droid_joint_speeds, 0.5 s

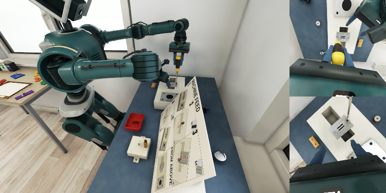R joints 97 21 -115 104 -115 46 -126, 482 21 99, 37 34 -86, 67 -74 0, 80. L joints 92 7 -79 53 85 -100 -73, 578 43 221, 0 0 -100, -87 49 0, 29. Torso joints 369. Base. Camera 316 -705 577, 4 79 -62, 99 -10 -7

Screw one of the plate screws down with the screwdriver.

[0.03, 0.01, 0.02, 0.02, 0.04, 0.02, -0.01, 0.27, 0.09, 0.00, -0.06, -0.02, 0.10, -0.01, -1.54, 1.00, -0.015, 0.000, 0.000, 0.000]
